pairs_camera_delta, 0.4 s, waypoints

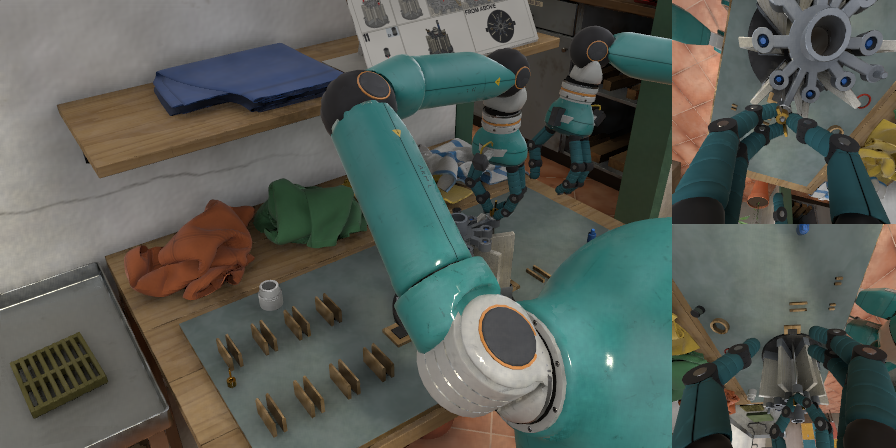R 391 -83 1143, -16 90 41, 51 43 -75, 53, tips 0 -36 145, 12 35 146, -12 35 146. L 269 -29 1064, 7 84 53, -78 -29 56, 2, tips 0 11 145, 12 -12 146, -12 -5 145. Base. Camera 753, -6 -85 -53

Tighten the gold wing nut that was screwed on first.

R: position x=+0 y=+0 z=+0 grip=+1 thumb thumb_x=+0 thumb_y=+0 thumb_z=+0 index index_x=+0 index_y=+1 index_z=+0 middle middle_x=+0 middle_y=+1 middle_z=+0 | L: position x=+0 y=+0 z=-2 rotation rx=+2.4 ry=+35.6 rz=+22.5 grip=-2 thumb thumb_x=+0 thumb_y=-22 thumb_z=-12 index index_x=+0 index_y=+20 index_z=-10 middle middle_x=+0 middle_y=+13 middle_z=-7 | base forward=+0 left=+0 turn_left=+0.0
